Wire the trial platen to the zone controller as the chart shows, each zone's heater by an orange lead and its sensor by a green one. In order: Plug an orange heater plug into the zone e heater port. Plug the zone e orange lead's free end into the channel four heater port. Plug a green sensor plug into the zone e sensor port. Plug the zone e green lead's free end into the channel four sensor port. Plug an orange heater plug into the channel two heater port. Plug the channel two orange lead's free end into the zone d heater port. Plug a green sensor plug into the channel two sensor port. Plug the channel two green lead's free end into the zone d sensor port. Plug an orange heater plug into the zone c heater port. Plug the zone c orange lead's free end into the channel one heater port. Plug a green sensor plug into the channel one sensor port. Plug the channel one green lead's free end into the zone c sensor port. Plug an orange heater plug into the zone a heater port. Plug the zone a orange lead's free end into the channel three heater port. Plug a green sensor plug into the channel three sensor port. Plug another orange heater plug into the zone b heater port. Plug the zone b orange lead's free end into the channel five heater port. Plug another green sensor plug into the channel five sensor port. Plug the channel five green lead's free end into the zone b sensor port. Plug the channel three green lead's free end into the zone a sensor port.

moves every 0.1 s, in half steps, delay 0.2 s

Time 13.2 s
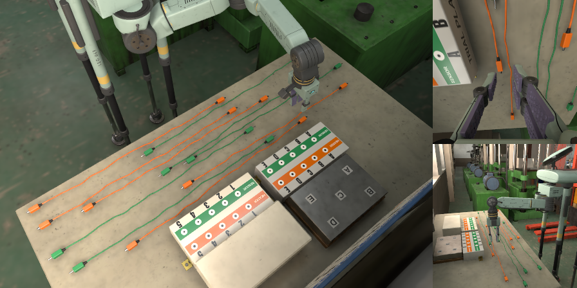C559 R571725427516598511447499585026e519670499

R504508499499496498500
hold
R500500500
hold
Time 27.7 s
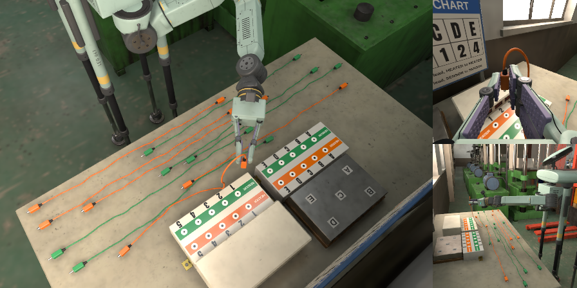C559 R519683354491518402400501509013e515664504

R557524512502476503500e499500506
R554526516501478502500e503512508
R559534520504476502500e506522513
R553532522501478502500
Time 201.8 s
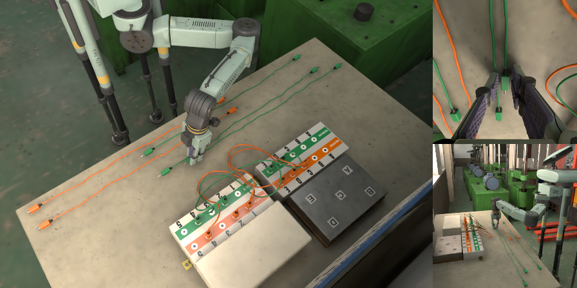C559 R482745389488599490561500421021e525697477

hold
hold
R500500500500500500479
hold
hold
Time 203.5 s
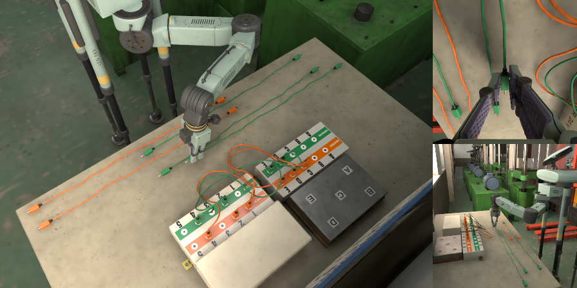C559 R484738387495599490556495417013e524692474

R521474481494522470500
R521478481496524469500
R521480481497524471500
R523480480496524469500
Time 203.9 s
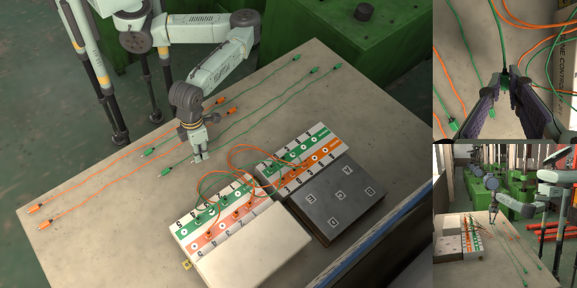C559 R488731382514598486539481410013e523683470

R523480477494522470500
R525482476494522470500e491468494
R525482476495522472500
R525482473497522471500
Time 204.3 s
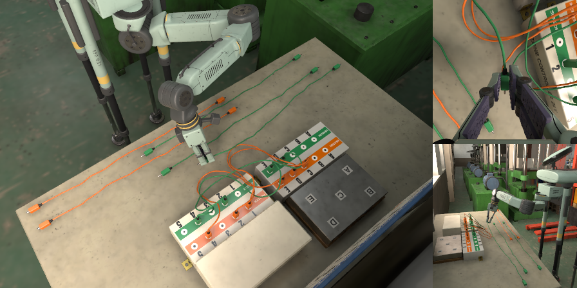C559 R493727378532592479518472406013e522677467

R525482473496524469500
R525484473496524469500
R524484474494522470500
R522486475495522472500
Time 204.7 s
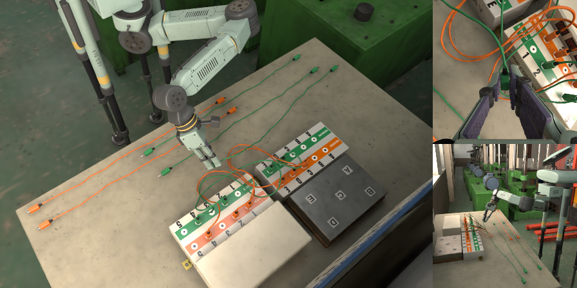C559 R499724372547583470495468405013e520672466

R520490477494522470500
R518492480494522470500
R516494484494522470500e502502506
R516494484496522469500e507518507
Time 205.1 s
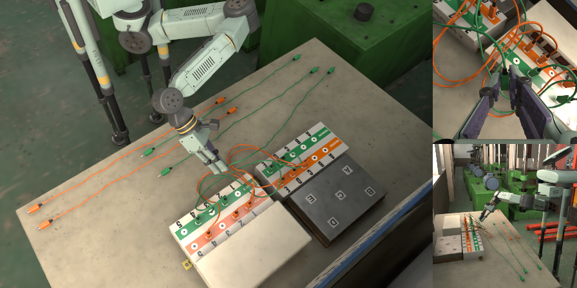C559 R503721367558570459474468409013e519668466

R514496485494522470500e506516508
R513498487494520470500
R508496487494520470500
R509498489494522470500
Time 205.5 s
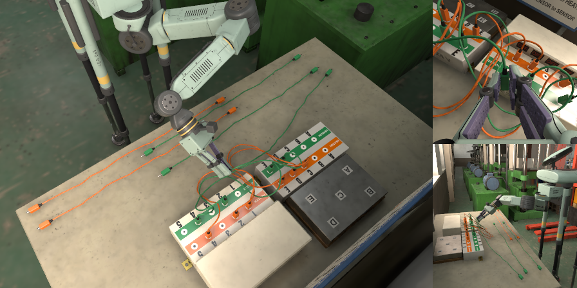C559 R507720364565555447453474416013e520670468

R509500489494522470500
R510502491494522470500
R508502490496520469500e507518514
R509502489494520470500e512538518
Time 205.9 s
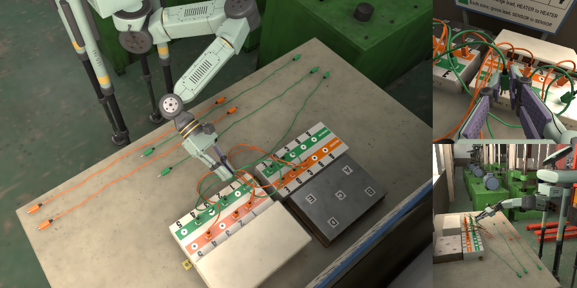C559 R508720361566538435436483425013e520669470

R512506485494520470500e511534517
R514510481495518475500
R515516480497514481500
R517514482498508489500
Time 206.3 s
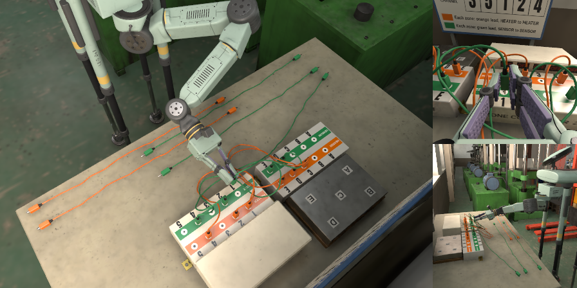C559 R511721358562521424423496436013e522674473

R514512485
hold
R502502499
hold
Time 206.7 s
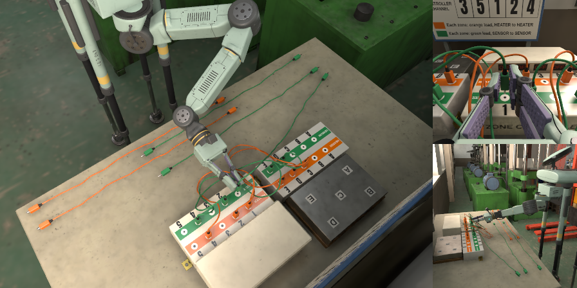C559 R514724355559516421420501440013e522677473

hold
R502504499
R502506499501500497500
R500508500
R500510500500500500500
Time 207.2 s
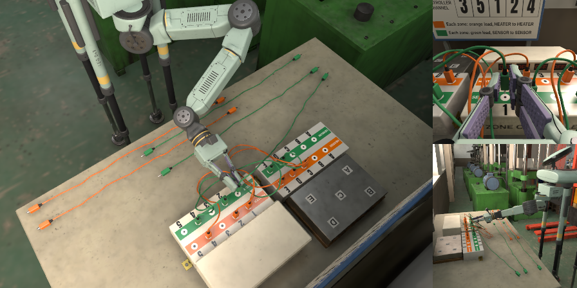C559 R514724355559516421420501440013e522678473

R500510500
R500508500
R500508500
R500508500
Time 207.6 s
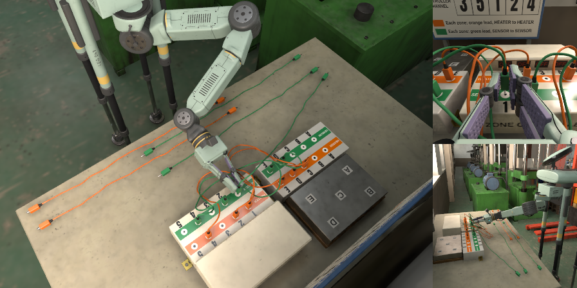C559 R514726355559516421420501440013e523679472

hold
hold
hold
hold
